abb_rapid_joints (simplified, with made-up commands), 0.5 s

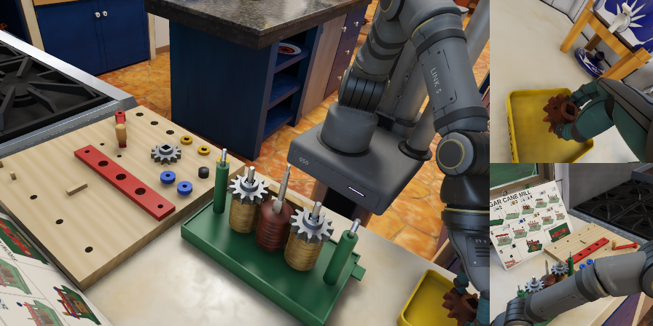R joints -23 21 23 105 -16 16 22, 413 371 59, -6 14 -99, 80 60 4, 37, tips 13 18 104, 18 69 106, 4 67 106. Torso joints 532. Base. Camera 846 267 471, -63 -48 -61, -67 74 11
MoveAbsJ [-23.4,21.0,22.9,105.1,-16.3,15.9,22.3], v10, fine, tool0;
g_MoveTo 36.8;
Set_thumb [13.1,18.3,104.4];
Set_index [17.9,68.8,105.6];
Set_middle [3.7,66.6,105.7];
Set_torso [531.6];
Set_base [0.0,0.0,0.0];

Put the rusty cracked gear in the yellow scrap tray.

MoveAbsJ [-26.1,23.1,19.8,106.4,-18.4,12.2,24.4], v50, fine, tool0;
g_MoveTo 22.2;
Set_thumb [14.3,44.3,95.5];
Set_index [17.6,57.8,104.5];
Set_middle [3.7,51.4,101.5];
Set_base [0.2,0.0,0.0];
